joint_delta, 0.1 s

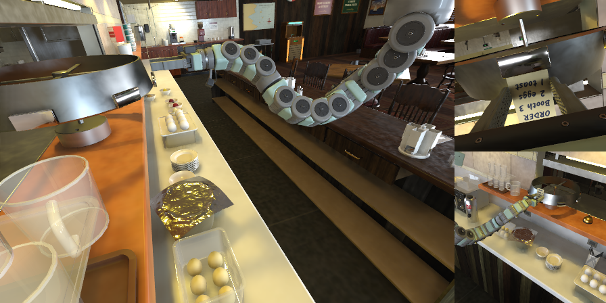R joints 54 15 -27 24 8 -23 -39, 839 -260 1600, 100 0 0, 0 100 0, 64. Torso joints 592. Base. Camera 855 525 1713, -25 -82 -51, -94 32 -6

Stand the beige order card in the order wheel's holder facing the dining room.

R498498502500505501491497 B500500500
